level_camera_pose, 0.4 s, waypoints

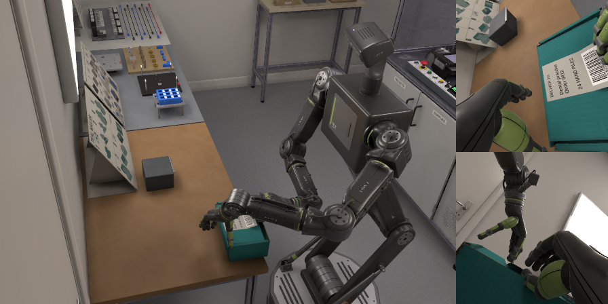R 147 1194 1221, -85 45 -27, -44 -89 -10, 6, tips 20 41 120, 21 63 125, 4 63 125, -13 65 122, -28 68 110. L 22 1187 1127, 0 99 -16, 56 -13 -81, 96, tips 15 12 123, 21 -104 125, 4 -106 125, -12 -107 122, -28 -104 102. Base. Camera 1278, 2 60 80, 100 -4 0
R537798555415545473456411490006t500500500i500500500m500500500r500500500l500500500 L506797532500599484556487419096t500500500i500500500m500500500r500500500l500500500 B500500500

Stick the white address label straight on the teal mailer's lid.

R536802555415546473456411489054t501454503i500501500m499501500l500499500 L506797532501599484557487419096i500497499m501501500
